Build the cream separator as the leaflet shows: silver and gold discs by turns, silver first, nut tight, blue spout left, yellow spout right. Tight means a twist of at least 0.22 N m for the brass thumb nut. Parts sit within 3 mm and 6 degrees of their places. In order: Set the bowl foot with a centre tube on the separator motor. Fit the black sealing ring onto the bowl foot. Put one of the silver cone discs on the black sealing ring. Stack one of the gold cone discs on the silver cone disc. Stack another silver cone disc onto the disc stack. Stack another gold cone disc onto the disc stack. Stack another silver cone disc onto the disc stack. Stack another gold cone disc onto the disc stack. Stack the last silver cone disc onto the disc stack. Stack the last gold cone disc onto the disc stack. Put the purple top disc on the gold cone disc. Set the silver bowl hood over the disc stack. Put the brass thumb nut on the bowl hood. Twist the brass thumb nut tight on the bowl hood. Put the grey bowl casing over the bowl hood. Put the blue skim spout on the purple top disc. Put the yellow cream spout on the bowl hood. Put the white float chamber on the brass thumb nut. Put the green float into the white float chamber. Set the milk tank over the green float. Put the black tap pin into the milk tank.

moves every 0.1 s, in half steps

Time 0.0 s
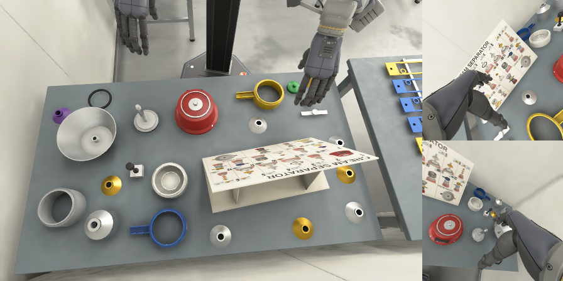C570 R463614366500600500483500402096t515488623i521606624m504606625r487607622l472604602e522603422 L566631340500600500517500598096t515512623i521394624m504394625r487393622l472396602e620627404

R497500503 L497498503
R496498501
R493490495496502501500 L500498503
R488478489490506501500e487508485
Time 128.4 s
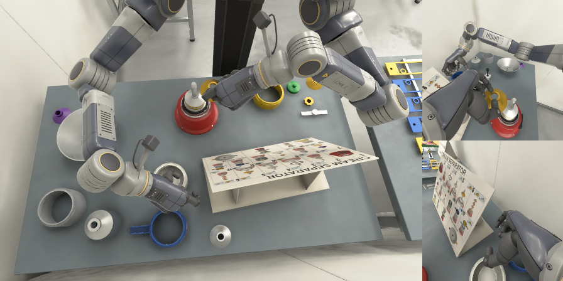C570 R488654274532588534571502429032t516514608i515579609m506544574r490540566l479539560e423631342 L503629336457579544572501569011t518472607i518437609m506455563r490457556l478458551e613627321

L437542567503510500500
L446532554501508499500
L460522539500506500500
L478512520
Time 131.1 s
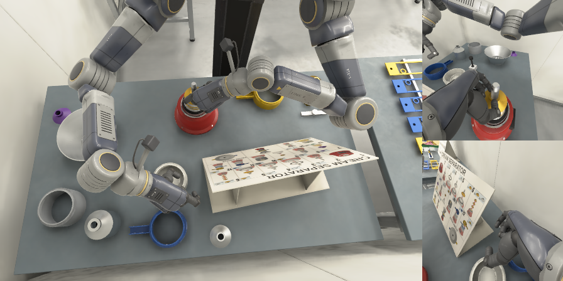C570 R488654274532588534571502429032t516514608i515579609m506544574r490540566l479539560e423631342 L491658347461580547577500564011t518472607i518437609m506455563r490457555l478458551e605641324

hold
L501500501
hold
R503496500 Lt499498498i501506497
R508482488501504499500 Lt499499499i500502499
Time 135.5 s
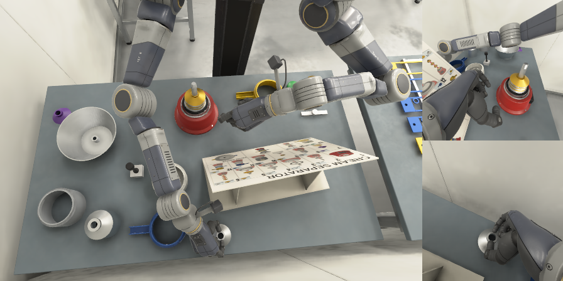C570 R514693238546588510522500402012t517526607i518563608m506544574r490540566l479539560e451639329 L519654331465581546580501560032t516486608i516421609m506457574r490459566l478461560e631637342

Rt500504498i501495497m500500497r500500497l501500497
hold
R500494503t500505498i501494498m500500497r500500497l501501497
R496472501m500500497r500500497l501500497
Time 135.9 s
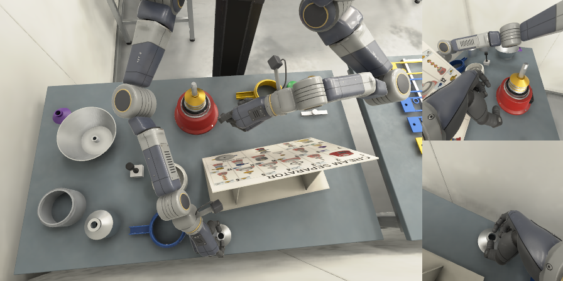C570 R514692238546588510522500402011t518528607i518563608m506544570r490540562l479540556e451639329 L519654331465581546580501560032t516486608i516421609m506457574r490459566l478461560e631637342

R486444499500498500500m500500497
R463430498500496500500m500500497r500500497l500500498e471468494
R441428497500496500500
R424434499500494500500m500500497r500501497l500500498
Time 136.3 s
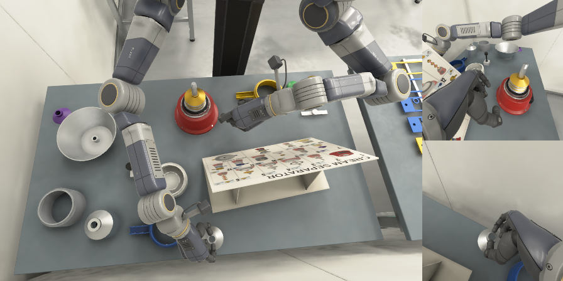C570 R504678237545588511524500403011t518528607i518563609m506544567r490540559l479540554e444633329 L519654331465581546580501560032t516486608i516421609m506457574r490459566l478461560e631637342

R416444502500494500500
R412452509500494500500m500500497l500501498
R410454516500494500500e458480516
R409456527500494500500m500501498r499501499e453482523
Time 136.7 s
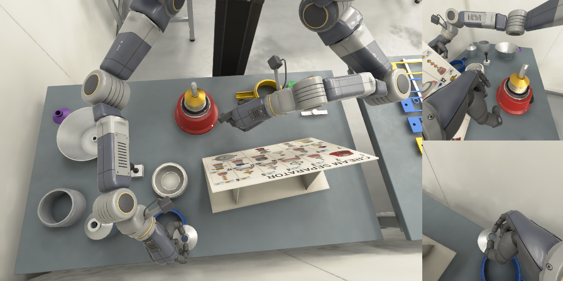C570 R484667239545589513528499404011t518528607i518563609m506544564r491541557l479541552e435629332 L519654331465581546580501560032t516486608i516421609m506457574r490459566l478461560e631637342

R413458538500494500500e452490530
R422462551501494499500t499503498r499501499l500501499e450496537
R429466561501494499500e449500545
R439466573500494500500e450508555
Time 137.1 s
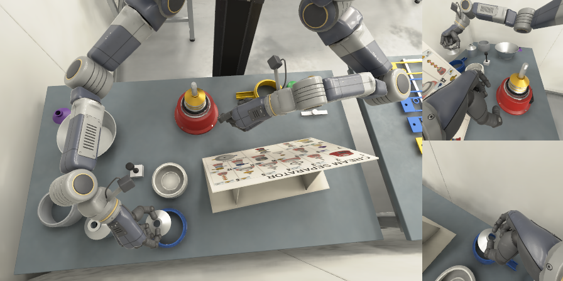C570 R467659250545588514532499405011t518528607i518563609m506545563r490542556l478541551e423628341 L519654331465581546580501559032t516486608i516421609m506457574r490459566l478461560e631637342

R454470584500494500500r500501499e451510562
R469474592500494500500e455514567
R482476597501492499500e462516569
R496482600501492499500e469520570
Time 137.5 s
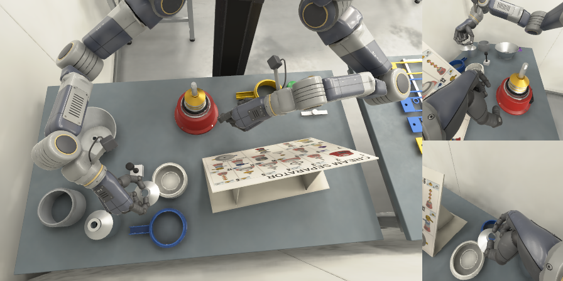C570 R460654271544588516537499407011t518528607i518563609m506545563r490543556l478542551e412632357 L519654331465581546580501560032t516486608i516421609m506457574r490459566l478461560e631637342

R507486601501494499500e476522569
R517490600503494500500e483522568
R523494595503494500500e491522562
R524502575501494499500e497522548
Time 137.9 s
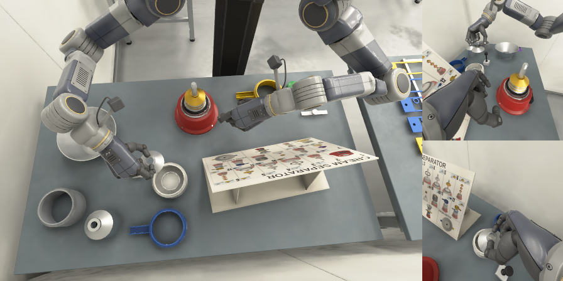C570 R463652292543589518540499409011t518528607i518563609m506545563r490543556l478542551e408637373 L519654331465581546580501559032t516486608i516421609m506457574r490459566l478461560e631637342

R520506549e500518533
R511506525
R505502509
hold
hold
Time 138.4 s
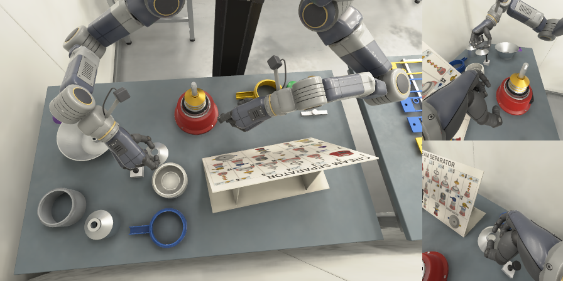C570 R465653296543588519541499409011t518528607i518563609m506545563r490543556l478542551e408639377 L519654331465581546580501560032t516486608i516421609m506457574r490459566l478461560e631637342

hold
hold
R501500501
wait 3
R501496501 L501496501
R501490501e500490497 L501488501e500486497
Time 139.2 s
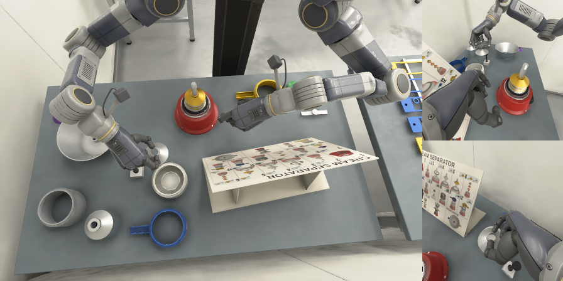C570 R465653296543588519541499409011t518528607i518563609m506545563r490543556l478542551e408639377 L519653331465581546580501560032t516486608i516421609m506457574r490459566l478461560e631637342

R501478501e500478497 L500478503e500474497
R501468501e501468499 L500470503e499466499
R501460501e500460497 L501462501e499462499
R501452501e499456496 L501452501e499458496
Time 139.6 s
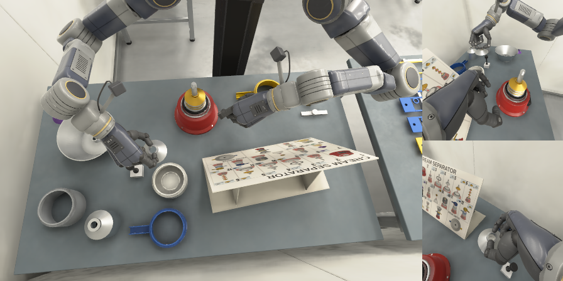C570 R465645296543588519541499409011t518528607i518563609m506545563r490543556l478542551e408633377 L519646331465581546580501560032t516486608i516421609m506457574r490459566l478461560e631630341

R501452501e499458496 L501452501e497458494
R501458504e500460497 L501458501e497462497
R501460504e500462497 L501460501e499464499
R501462501e500464497 L500462503e499464499
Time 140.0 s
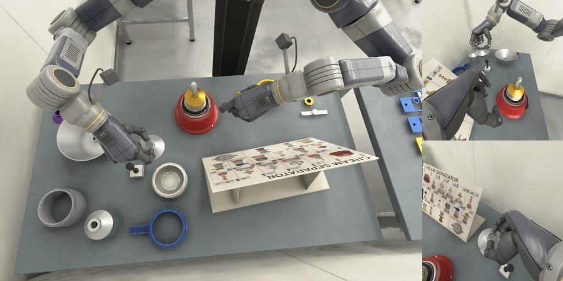C570 R465636296543588519541499409011t518528607i518563609m506545563r490543556l478542551e407624377 L519636331465581546580501560032t516486608i516421609m506457574r490459566l478461560e631621341

R501464501e502464496 L500466503e499464499
R501464501e501464499 L501466501e499464501
R501460501e501460499 L501460501e499462501
R501458501e500458497 L503458503e500458500
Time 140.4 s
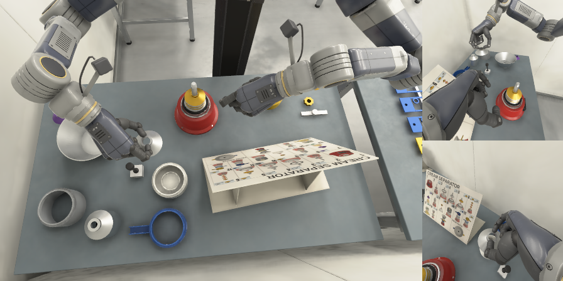C570 R465628296543588519541499409011t518528607i518563609m506545563r490543556l478542551e408616377 L519628331465581546580501560032t516486608i516421609m506457574r490459566l478461560e631613341

R500460503t498503497i501493496r500501500e500460497 L503460503e499460499
R500462503e500462497 L501462501e499464499
R501462501e501464499 L500464503e497466500
R501462501e501462499 L500462503e497462500
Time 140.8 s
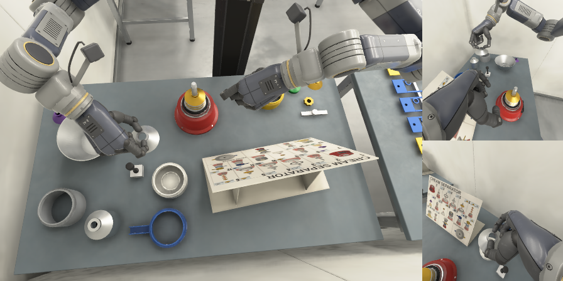C570 R465619296543588519541499409011t517528607i518564609m506545563r490543556l478542551e408607377 L519619331465581546580500559032t516486608i516421609m506457574r490459566l478461560e631604341

R503460503e501460499 L501460501e499460499
R501460504e500460497 L501460501e499460499
R500460503e500460497 L501460501e499462499
R501460501e500460497 L500460503e499462499
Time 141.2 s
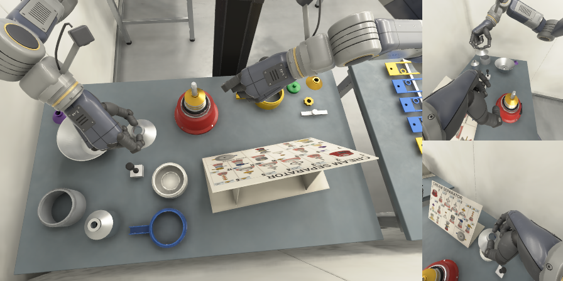C570 R465611296543588519541499409011t517528607i518564609m506545563r490543556l478542551e408598377 L519611331465581546580501560032t516486608i516421609m506457574r490459566l478461560e631596341

R501460501e500460497 L501462504e499462499
R501462501e500462497 L503464503e500464500
R500464503e501464499 L501466501e499464501
R501470504e503466500 L501470501e498466504
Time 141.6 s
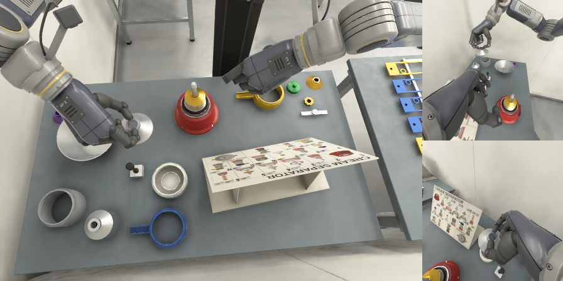C570 R465603296543588519541499409011t517528607i518564609m506545563r490543556l478542551e408590377 L519603331465581546580501559032t516486608i516421609m506457574r490459566l478461560e631587341

R503480503e503476500 L501480501e498474504
Le499488501
hold
hold
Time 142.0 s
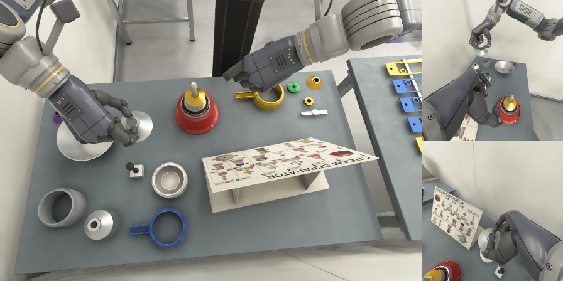C570 R465601296543588519541499409011t517528607i518564609m506545563r490543556l478542551e408587377 L519602331465581546580501560032t516486608i516421609m506457574r490459566l478461560e631584342

hold
R500496503
L501498504
B494500503
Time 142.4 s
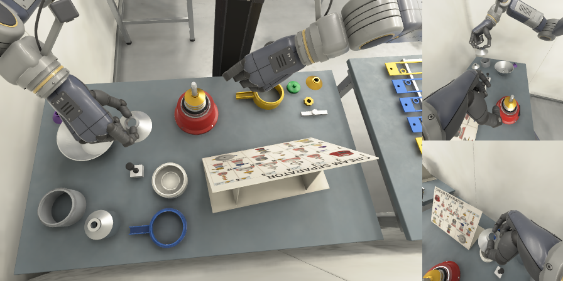C570 R465601296543588519541499409011t517528607i518564609m506545563r490543556l478542551e408587377 L519601331465581546580501560032t516486608i516421609m506457574r490459566l478461560e631584342

B481498509
B467497515
B456496521
L502494517 B447495525
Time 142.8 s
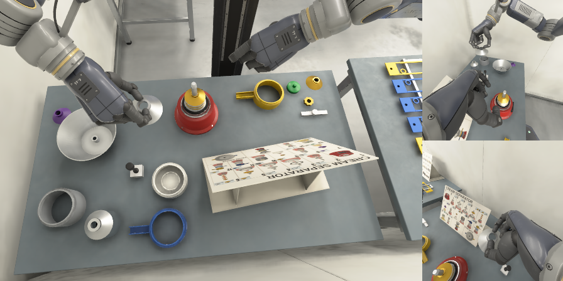C570 R471601309542588521546499411011t517528607i518564609m506545563r490543556l478542551e409587386 L523601347463581545577500564032t516486608i516421609m506457574r490459566l478461560e634584359

B441494527
B440494528
B443495527
B449495524
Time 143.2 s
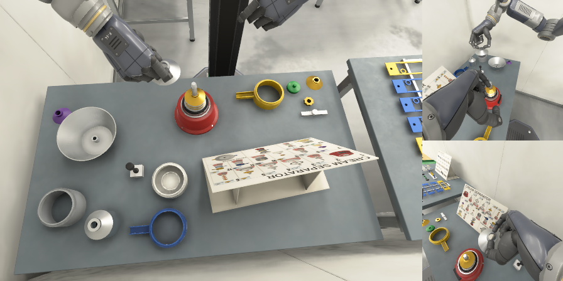C570 R479601331540588525553499415011t517528607i518564609m506545563r490543556l478542551e411587401 L528601373459582541572501570032t516486608i516421609m506457574r490459566l478461560e637584395

B458496520
B470497515
B483499508
hold
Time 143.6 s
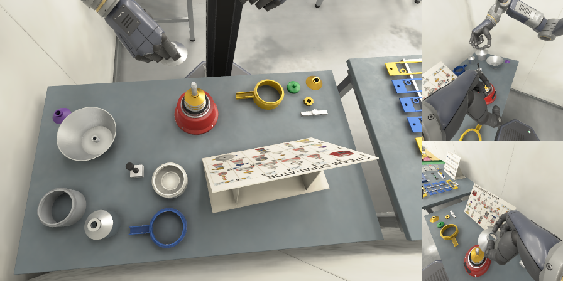C570 R482601342539588526557499418011t517528607i518564609m506545563r490543556l478542551e411587410 L529601386458582539569501573032t516486608i516421609m506457574r490459566l478461560e637584414

hold
hold
hold
hold
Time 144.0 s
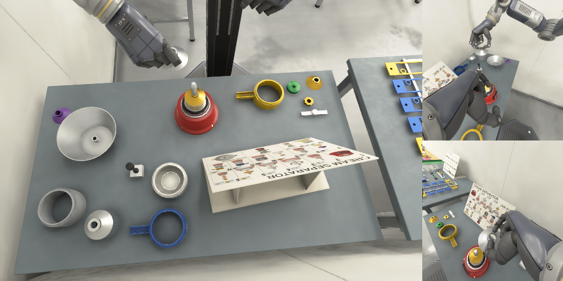C570 R482601339539588526557500417011t517528607i518564609m506545563r490543556l478542551e412587410 L529601383458581540569500572032t516486608i516421609m506457574r490459566l478461560e637584413

hold
hold
hold
hold
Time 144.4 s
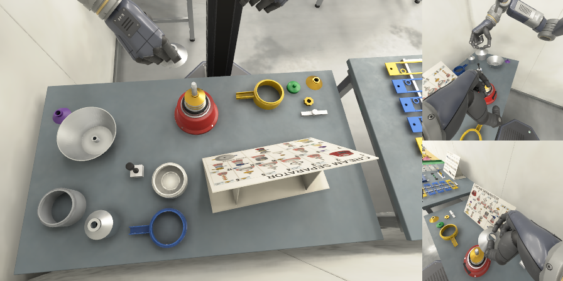C570 R482601340539588526556499417011t517528607i518564609m506545563r490543556l478542551e411587410 L529601384458581540569501572032t516486608i516421609m506457574r490459566l478461560e637584414

R505514503500510500500 L524520500500502500500
R509530510500520500500 L549542504499504499500
R513540518500526500500 L568556507497504497500
R516546518499532501500 L578566506497504497500e515518589
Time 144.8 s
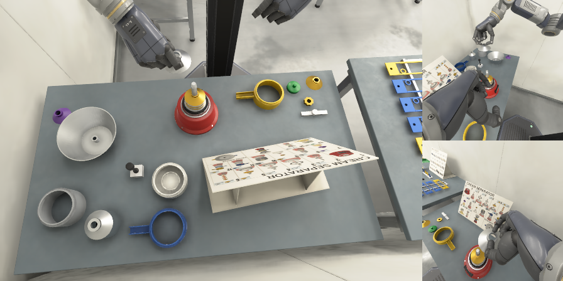C570 R484608342543588520543500410011t517528607i518564609m506545563r490543556l478542551e413592416 L540611384460582540571500571032t516486608i516421609m506457574r490459566l478461560e640588426

R517550517499534501500 L581570503497506497500e511514584
R518552514500532500500 L579570502497506497500e504512574
R516554512501532501500 L578570500497506497500e499510562
R515552514501534501500 L578570500497506497500e497508554
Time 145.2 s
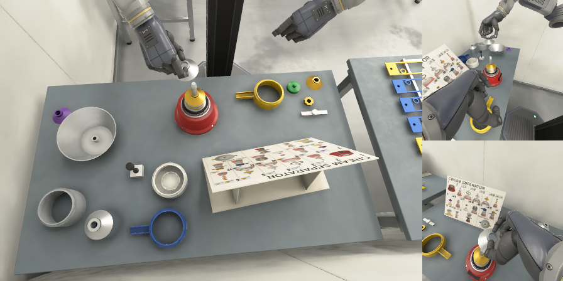C570 R488620344546588509518500402011t517528607i518564609m506545563r490543556l478542551e417601426 L558627384462584540573501568032t516486608i516421609m506457574r490459566l478461560e641591443

R515550514500534500500 L579572502497506497500e495506542
R515552514499532501500 L579572502497506497500
R513552515500532503500e550540544 L578570503497506497500
R512548513501532501500e547534541 L578572503496506496500
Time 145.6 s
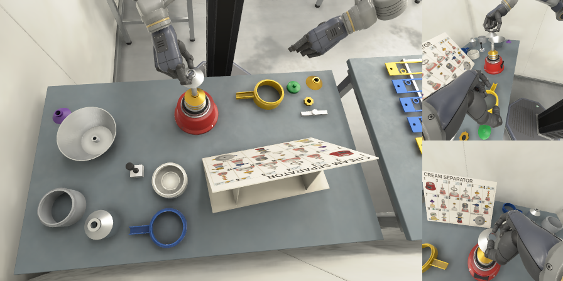C570 R491632346547588497493500400011t517528607i518564609m506545563r490543556l478542551e427611437 L576643385465585540576501565032t516486608i516421609m506457574r490459566l478461560e639593452

R508540509500526500500e534522529 L576574501496506496500
R504528504499516501500e516510515 L575572500497506497500
R500514503500508503500e504502504 L574572501497506497500
Re501500499 L574574501499506496500
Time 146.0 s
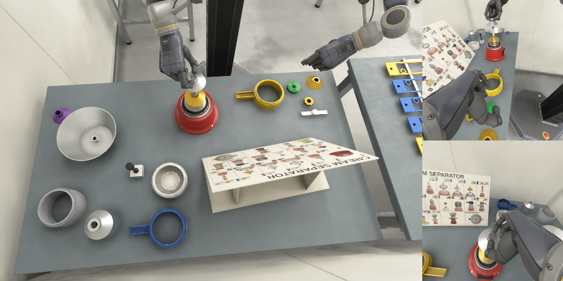C570 R492637347546588492482500402011t517528607i518564609m506545563r490543556l478542551e432614441 L593660385468586540579501562032t516486608i516421609m506457574r490459566l478461560e637595452

L571576501499506496500
L568578501496506496500
L564580502496506496500
L558580502497504497500e488514457
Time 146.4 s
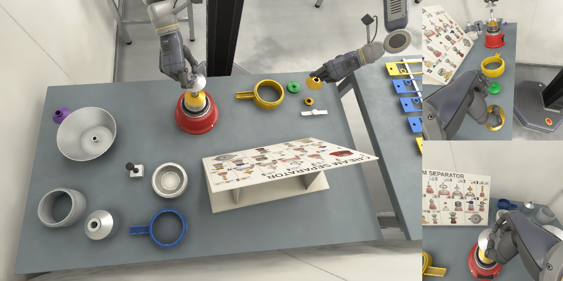C570 R492637347546589492482500402011t517528607i518564609m506545563r490543556l478542551e432614441 L607678385471587540581500558032t516486608i516421609m506457574r490459566l478461560e635599446

L541568501497504497500e488512457
L523552501e488512465
L510528502
hold
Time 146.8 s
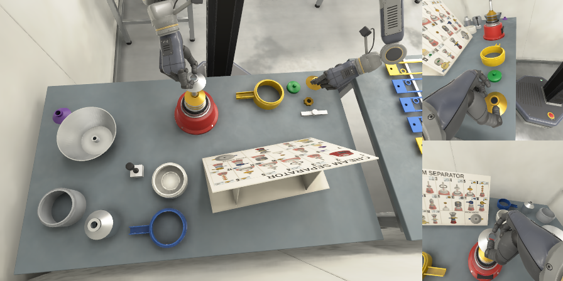C570 R492637347546589492482500402011t517528607i518564609m506545563r490543556l478542551e432614441 L612687385473588539582500557032t516486608i516421609m506457574r490459566l478461560e633601438

L500498503499500499500
hold
L499502501t501496498i501504498
R497502503499500499500e491494502 L500514503499500499500t501495498i501505498
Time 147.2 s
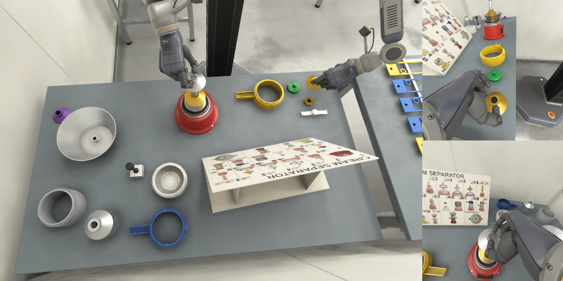C570 R492637347546589492482500402011t517528607i518564609m506545563r490543556l478542551e432614441 L612688385473588539582500557029t516484607i516423608m506457574r490459566l478461560e632601439

R497504505496500498500e483488505 L498526504
R497508505t498502498e480486505 L498526504t500495500i500505500
R498512504497500500500e482486500 L497522503i500505500
R497522503e479484497 L499512501i500505500
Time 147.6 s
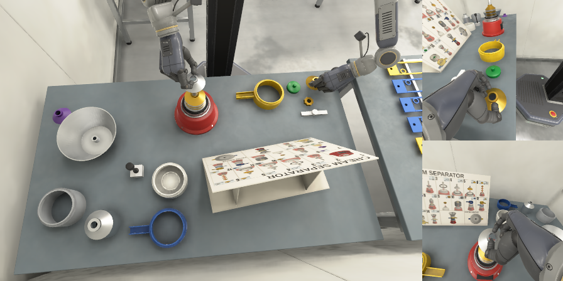C570 R492639347546588490482498402012t517528607i518563608m506545563r490543556l478542551e428611442 L612693386473588539582500557021t516478607i517429608m506457574r490459566l478461560e630603436

R499536501e476482494 Li501505500
R500556503e475480490 Lt501499500i501505500
R500572503e475482487 Lt501497500i501505500
R499564501e482486486 Lt500496500i500505500
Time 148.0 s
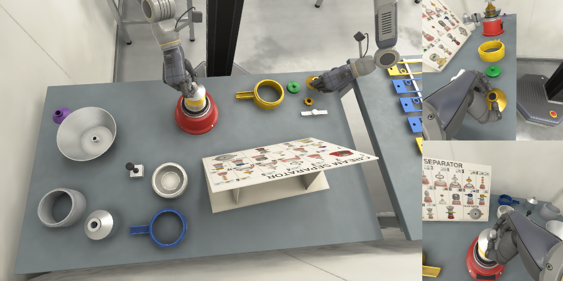C570 R492653347546588490482498402011t516528607i518563608m506545563r490543556l478542551e423607440 L612693386474588538582500557015t517476607i518435608m506457574r490459566l478461560e630604436

R497546503e496496493 Lt500496500i500505500
R498522504 Lt500496500i500505500
R498506504 Lt500500499i500501499
Lt500498498i500503498m500500499r500500499l501500499
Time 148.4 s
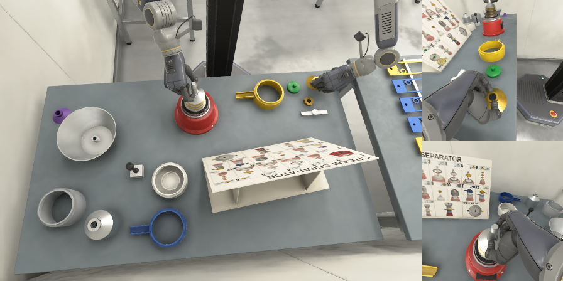C570 R492657347546588490482498402011t516528607i518563608m506545563r490543556l478542551e422607439 L612693386474589538582500557013t517474607i518437608m506457574r490459566l478461560e630603436

Lt500496498i501504497m500500497r500500497l501500497
R499500501
Lt500496498i501505498m500500497r500500497l501500497
Li501506498m500500497r500500497l501500497
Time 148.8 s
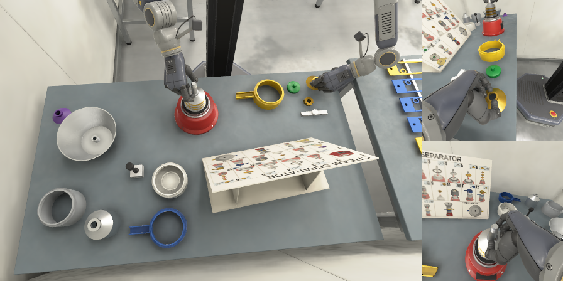C570 R492657347546588490482498402011t516528607i518563608m506545563r490543556l478542551e422607439 L612693386474588538582500557011t518472607i518437608m506457570r490460562l479461556e630604436

Lm500500497
Lm500500497r500500497l500500498
Lm500500497l500500498
Lm500500497r499499497
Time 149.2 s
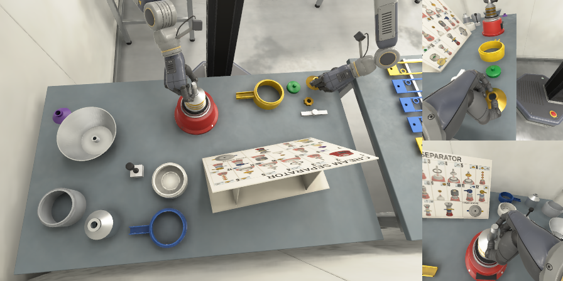C570 R492657347546588490482498402011t516528607i518563608m506545563r490543556l478542551e422607439 L612693386474588538582500557011t518472607i518437608m506457566r490460559l479461553e630604436

hold
Lt499497498m500499498l500499499
hold
Rt500501499i501496498 L494484500m500499498r500499498l500499499
R497498503t501500500i500499500 L487458498
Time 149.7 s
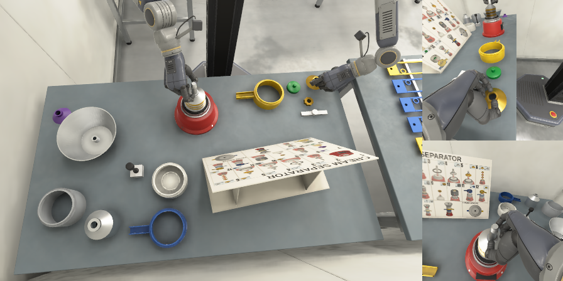C570 R492657347546588490482498402011t517528607i518563608m506545563r490543556l478542551e422607439 L612691385474588538582500557011t518472607i518436608m506456563r490458557l478460552e631603437

R490484504t500498500i500502500 L466438492
R478460506t499497501i499503500 L439430485m500499500r500498499l500499499e517484528
R464440505500504500500t499495500i499507500m500500501r500499501l500500501 L420432480e513486515
R452430500500514500500t498489501i498513499m500499505r500498504l500499503 L412438477e507492502
